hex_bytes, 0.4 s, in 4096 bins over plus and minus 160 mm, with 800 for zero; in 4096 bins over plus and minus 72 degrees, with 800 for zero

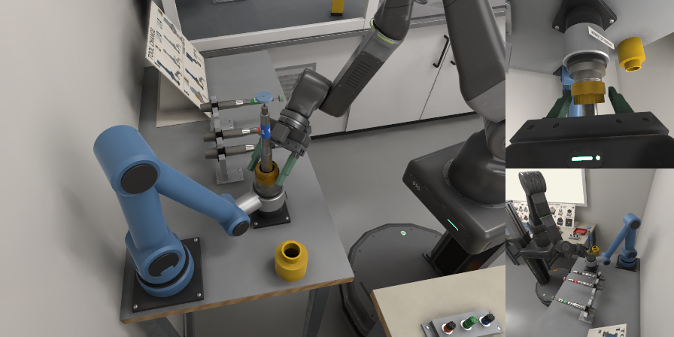R -4 595 515, -49 57 -66, 80 0 -60, 70. Camera 758, -4 75 67, 100 6 0

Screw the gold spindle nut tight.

8188117F14F880A5EF5DA
